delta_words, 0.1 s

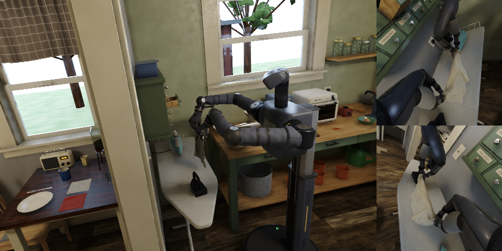R 2 663 1597, 0 100 0, -56 0 -83, 0, tips 14 41 125, 16 54 126, 7 45 63, -10 43 56, -22 42 51. L 33 662 1432, 0 100 0, 83 0 -56, 0, tips 15 -39 124, 16 -54 125, 7 -44 68, -10 -41 60, -22 -41 54. Camera 1794, -4 36 93, 99 10 0

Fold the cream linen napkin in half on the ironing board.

R right 0t502513496i502485494m500499501r500500500l501499501 Lt500497499i500503499m500500499r500500500l500500500
